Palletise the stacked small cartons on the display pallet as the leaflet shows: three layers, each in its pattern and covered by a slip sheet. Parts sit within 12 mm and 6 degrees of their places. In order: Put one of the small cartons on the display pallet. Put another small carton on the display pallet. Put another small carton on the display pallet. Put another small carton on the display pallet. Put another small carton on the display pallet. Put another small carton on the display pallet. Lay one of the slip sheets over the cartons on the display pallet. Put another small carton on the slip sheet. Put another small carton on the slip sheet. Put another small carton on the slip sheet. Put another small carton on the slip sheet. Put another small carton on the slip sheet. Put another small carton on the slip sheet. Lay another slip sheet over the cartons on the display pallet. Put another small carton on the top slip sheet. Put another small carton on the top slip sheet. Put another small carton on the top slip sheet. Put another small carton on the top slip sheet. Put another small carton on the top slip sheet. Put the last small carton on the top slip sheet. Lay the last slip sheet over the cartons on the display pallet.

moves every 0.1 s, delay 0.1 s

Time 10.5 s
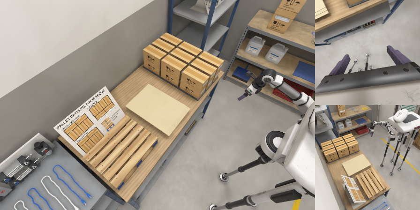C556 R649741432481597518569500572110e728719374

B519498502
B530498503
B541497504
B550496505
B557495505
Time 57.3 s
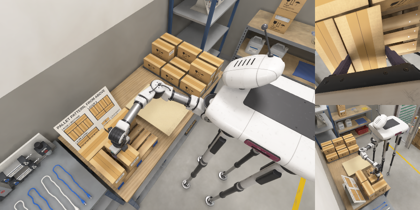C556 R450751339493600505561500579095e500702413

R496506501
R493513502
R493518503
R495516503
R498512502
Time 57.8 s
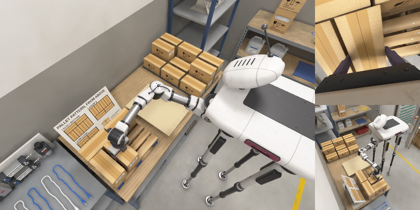C556 R447758340493600505561500579095e499705413

R500509501500500500514
R500505500500500500505
R500502500
hold
R500500500499500501500
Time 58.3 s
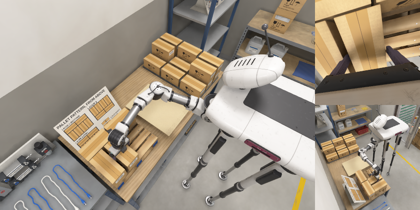C556 R447760340494600505561500579102e499706413

R500496500495500504500
R500492501491500508500
R500490501488500509500
R500489499488500509500
R497493496492500506500
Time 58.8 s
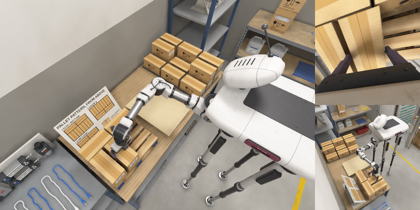C556 R447757340483598492561517578100e502706421

R495498493
R494500492
R496500494
R498500497
hold
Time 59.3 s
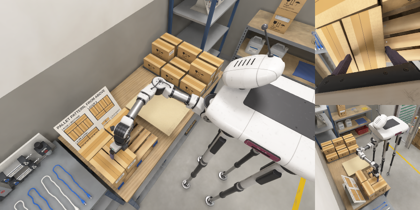C556 R445755337479597488560523577100e502706422

hold
R500495501
R501489502
R502483506
R502481512
R504484527
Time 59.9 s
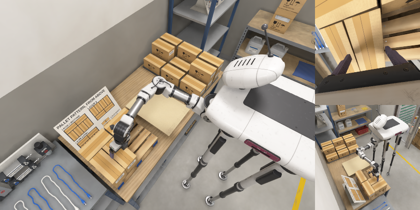C556 R445752338479597488560523577100e503704423

R507488542501500500507
R509491553502500500500e521500539
R509492556503500501500e524500539
R509494556503501501500
R509495557504501501500
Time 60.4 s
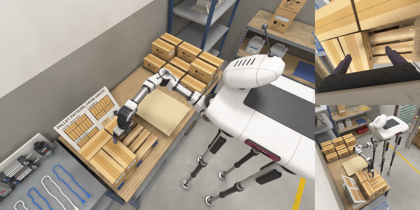C556 R449745362478597490560521577105e515702443

R509495557504501501500
R509495557504501502500
R509496557505501502500
R509497557505501501500
R508496557504501501500
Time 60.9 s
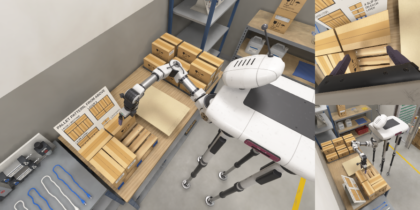C556 R454743392474597498560518578107e532701459

R509497557504501501500e533505524
R509498558505501502500e533506522
R509498557505500502500
R509498557504501502500
R509499557504501501500
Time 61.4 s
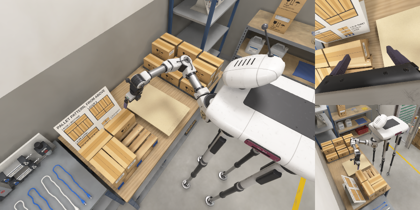C556 R459741419471596505561514578107e547703468

R509500558505501501500
R509500557505501502500
R508500557505501502500
R508500557504501502500
R509501558504501502500e524509507
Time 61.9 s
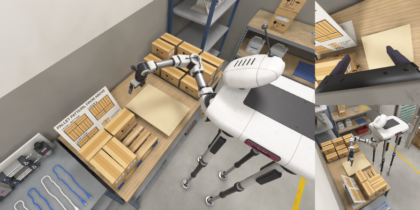C556 R463741448468594513561510578107e563705475

R509501558505501502500e522510506
R508500557505501502500
R508499557504501502500
R508499557505501502500
R508499557505501502500
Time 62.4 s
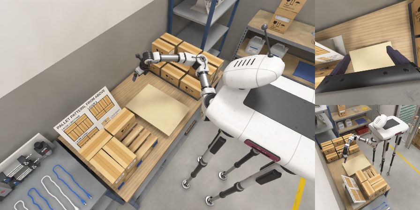C556 R468741478466592520562506578107e575710477

R508498557505501502500
R508498557504501502500
R509499557504501502500
R509499557504501501500
R509499557504501501500
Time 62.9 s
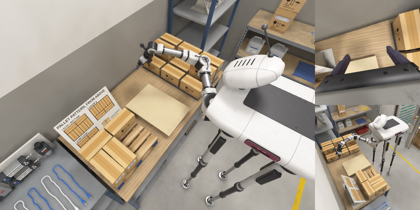C556 R472740508463589527563503577107e580712478

R509499555504501501500
R509500551
R508500546
R506501536501500501500
R504501525
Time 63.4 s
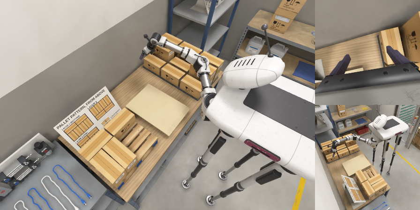C556 R478740538462587532564500577107e576714478

R502500513
hold
hold
R500500500
hold
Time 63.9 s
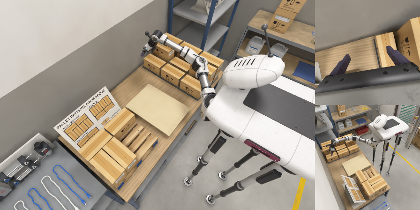C556 R478740543461586532564500577107e575714478

R500500500 B499497500
B499491500
B499484500
B499477500
B499472499
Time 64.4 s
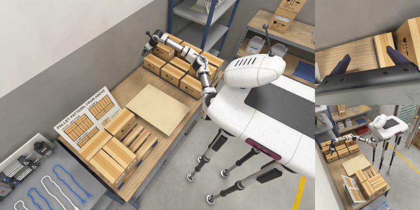C556 R481740545461586532564500577107e577714481

B498467499
B498463499
B498460500
B498459500
B498458500
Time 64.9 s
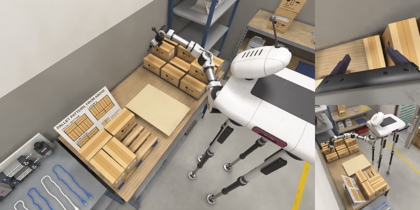C556 R493740559461586532564500577107e589714494

B498458499
B498459499
B498461499
B498465500
B498469500
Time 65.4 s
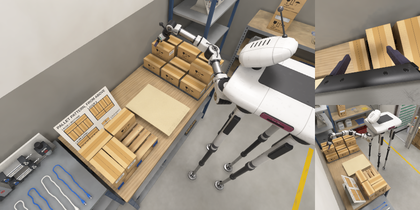C556 R508740577461586532564500577107e606714513

B498475500
B499481500
B499487500
B500493500
hold
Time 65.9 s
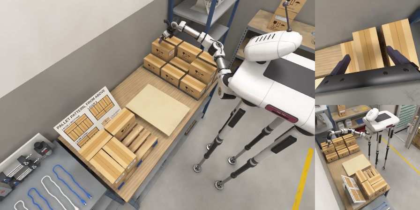C556 R515740585461586532564500577107e612714520

hold
hold
hold
hold
R499510498
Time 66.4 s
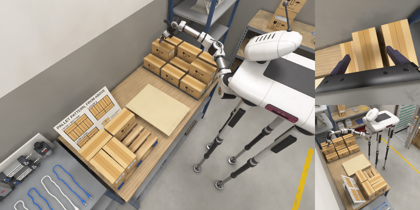C556 R515740585461586532564500577107e612714520

R498520495
R499529496
R500531499
R500527500
R500517500500499500500
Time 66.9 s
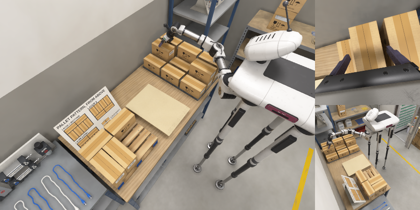C556 R515751584462586532565500576107e614720521

R500508500
hold
hold
R500500500500500500484
hold
hold
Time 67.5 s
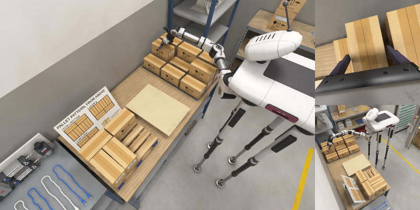C556 R515755584461586532564500577107e615722522

hold
hold
hold
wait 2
R500492498500500500505
R500484494
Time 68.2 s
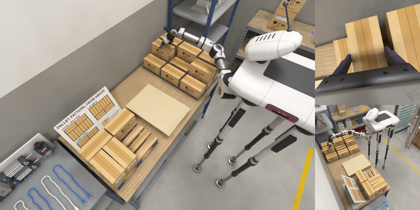C556 R515754584461587532564500577095e615722522

R499483480
R499489464
R499494452
R498496446
R498498443
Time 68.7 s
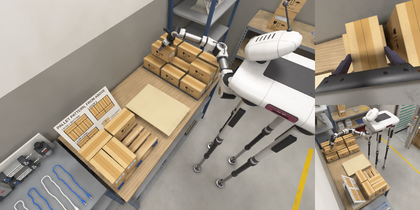C556 R514749568461586533564500577095e620718521

R498499443
R498499443
R498499443
R498499442
R497499442
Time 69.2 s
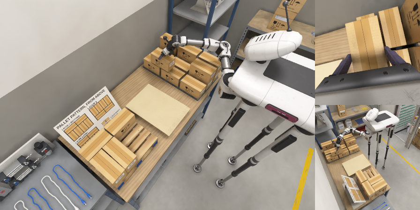C556 R513749535462586533564499577095e625714520

R497499442499499501500
R498499442
R498499442e485495499
R498500442
R497500443
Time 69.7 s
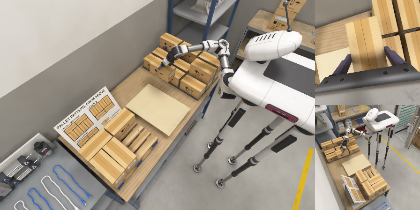C556 R512749508461586532564500577095e620711520

R497499443500499500500
R498499443
R498499442
R498499443
R498500443
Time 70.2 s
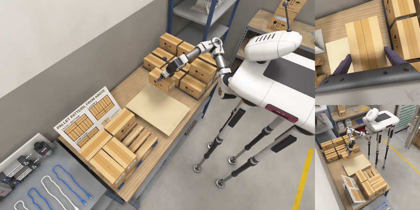C556 R511749476461586532563500578095e602704516

R498500443
R498500442500499500500
R498499442
R499499443
R498499443
